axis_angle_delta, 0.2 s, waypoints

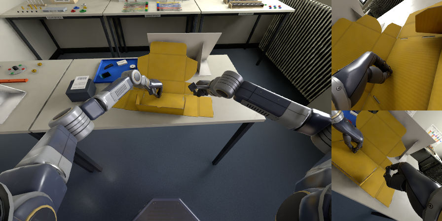R 572 -154 968, 6 8 -99, 99 8 7, 0, tips 33 78 95, 28 106 124, 5 40 64, -10 38 59, -22 37 55. L 689 48 866, 6 -6 -100, -68 73 -9, 0, tips 15 -45 123, 24 -48 125, 6 -47 123, -10 -43 56, -22 -42 51. Base. Head 0 52. Camera 110 0 1462, 62 0 -79, 0 -100 0

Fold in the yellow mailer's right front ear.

right position: 2.0 -2.5 -1.9; rotation: 0.95 0.30 0.00 6.9; thumb: 0.0 -0.1 0.0; index: 0.1 0.4 -0.3; middle: 0.0 0.0 0.0; ring: 0.0 0.0 0.0; little: 0.0 0.0 0.1
left position: -1.4 0.0 -0.7; rotation: 0.47 0.85 -0.25 0.6; thumb: 0.5 -3.1 -1.9; index: -0.6 1.5 -0.8; middle: -0.1 1.4 -0.9; ring: 0.0 0.0 0.0; little: 0.1 0.1 0.1
head: 0.1 -0.1
